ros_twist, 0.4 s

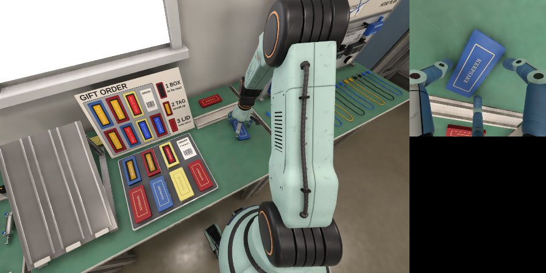R 404 -214 849, 0 0 -100, 26 97 0, 93, tips 0 -54 147, 47 27 147, -47 27 147. Base. Head -28 56. Camera 35 177 1516, 49 -26 -83, -47 -88 0

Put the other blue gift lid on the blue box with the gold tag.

twist: {linear: {x: 0.001, y: 0.002, z: -0.016}, angular: {x: 0.00, y: 0.00, z: 0.00}}
gripper: {position: 0.093}
thumb: {thumb_x: 0.000, thumb_y: 0.000, thumb_z: 0.000}
index: {index_x: 0.000, index_y: 0.000, index_z: 0.000}
middle: {middle_x: 0.000, middle_y: 0.000, middle_z: 0.000}
cmd_vel: {linear: {x: 0.000, y: 0.000}, angular: {z: 0.000}}
head: {pan: 0.00, tilt: 0.00}
